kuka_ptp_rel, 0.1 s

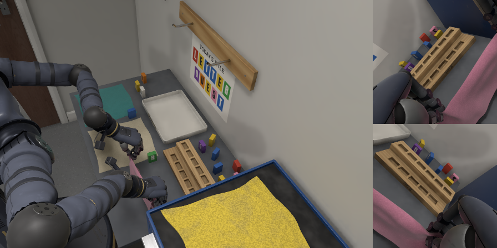R joints 20 118 -56 143 29 -32 84, 335 -389 131, 0 0 -100, 100 -8 0, 0, tips 16 41 123, 22 52 126, 3 47 125, -13 47 122, -27 49 109. L joints 70 -6 -87 104 36 -89 73, 377 -198 131, 0 0 -100, -84 54 0, 0, tips 14 -43 125, 22 -52 126, 5 -52 126, -12 -47 122, -28 -49 109. Torso joints 632. Base. Camera 72 -828 1011, 46 52 -72, 77 -64 4

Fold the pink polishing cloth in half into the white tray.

R: PTP_REL {A1 -0.28, A2 1.06, A3 0.91, A4 0.08, A5 1.34, A6 0.71, A7 -0.40}
L: PTP_REL {A1 1.23, A2 -0.13, A3 -0.05, A4 0.04, A5 1.13, A6 0.11, A7 0.51}
L: GRIP(0.2)
